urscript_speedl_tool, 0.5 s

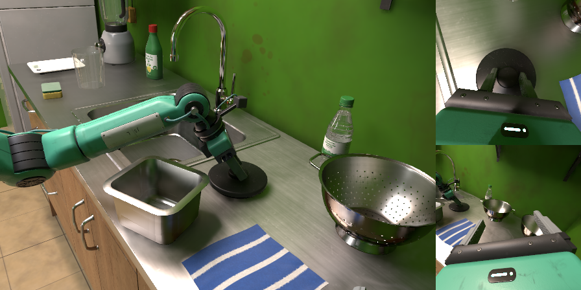R 179 227 168, 48 7 88, 81 -43 -40, 110. L 73 462 727, 55 83 8, 16 -1 -99, 49. Camera 1418, 2 48 88, 100 -5 0

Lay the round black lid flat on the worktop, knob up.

speedl(in_tool([0.000, 0.000, 0.000, 0.00, 0.00, 0.00]), a=5) # right
rq_move(0) # right
speedl(in_tool([0.000, 0.000, 0.000, 0.00, 0.00, 0.00]), a=5) # left
rq_move(96) # left
